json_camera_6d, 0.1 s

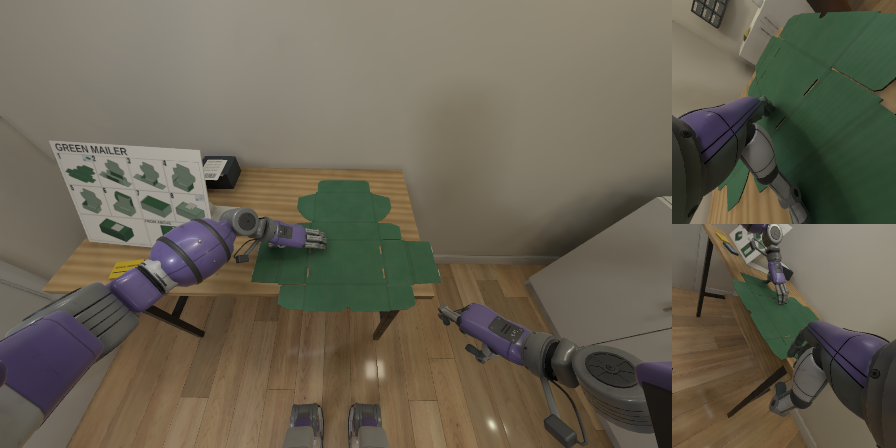R 251 234 472, -9 52 85, -61 -70 37, 28, tips 16 17 107, 16 77 107, 6 44 74, -10 40 66. L -121 71 706, 1 31 95, -100 0 1, 96, tips 15 36 106, 20 -131 106, 4 -130 108, -13 -131 104. Base. Head 0 52. Camera 1398, 0 -62 -79
{"right": {"position": [0.251, 0.234, 0.472], "rotation": [-0.791, 0.481, -0.378, -0.606, -0.704, 0.372], "gripper": 0.028, "thumb": [0.016, 0.017, 0.107], "index": [0.016, 0.077, 0.107], "middle": [0.006, 0.044, 0.074], "ring": [-0.010, 0.040, 0.066]}, "left": {"position": [-0.121, 0.071, 0.706], "rotation": [-0.002, 0.950, -0.312, -1.000, 0.001, 0.008], "gripper": 0.096, "thumb": [0.015, 0.036, 0.106], "index": [0.020, -0.131, 0.106], "middle": [0.004, -0.130, 0.108], "ring": [-0.013, -0.131, 0.104]}, "base": [0.000, 0.000, 0.000], "head": [-0.001, 0.908]}

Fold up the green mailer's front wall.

{"right": {"position": [0.251, 0.234, 0.472], "rotation": [-0.791, 0.481, -0.378, -0.606, -0.703, 0.372], "gripper": 0.028, "thumb": [0.016, 0.017, 0.107], "index": [0.016, 0.077, 0.107], "middle": [0.007, 0.043, 0.074], "ring": [-0.010, 0.040, 0.066]}, "left": {"position": [-0.112, 0.076, 0.705], "rotation": [-0.005, 0.949, -0.315, -1.000, -0.004, 0.004], "gripper": 0.096, "thumb": [0.015, 0.036, 0.106], "index": [0.021, -0.129, 0.108], "middle": [0.004, -0.131, 0.108], "ring": [-0.013, -0.131, 0.104]}, "base": [0.000, 0.000, 0.000], "head": [0.000, 0.907]}
